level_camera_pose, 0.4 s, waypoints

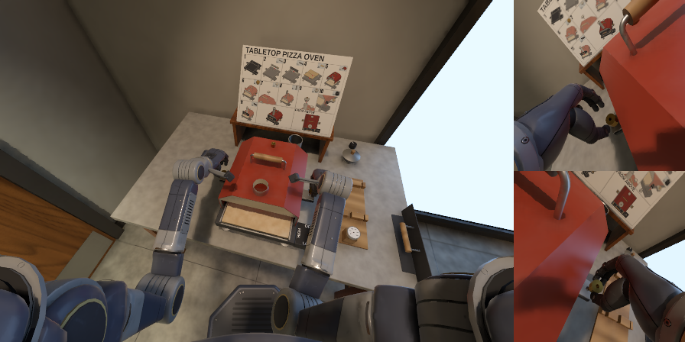R 212 631 377, 0 100 -1, 25 1 97, 18, tips 15 29 124, 24 64 126, 6 62 125, -10 43 56, -22 42 51. L -139 612 465, 2 98 21, -25 21 -95, 36, tips 15 -21 124, 24 -73 126, 6 -72 126, -10 -40 66, -21 -39 59. Base. Head 0 53. Camera 763, 0 80 59, 100 0 0
R553658344500600499525501597018t500500500i500500500m500500500r500500500l500500500 L465653366502598521475521405036t500500500i500500500m500500500r500500500l500500500 B500500500 E500500

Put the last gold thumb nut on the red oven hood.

R553660344500600500526500597004t504530488i497482493m500488494 Li500499500m500501500r500500499 B500499501
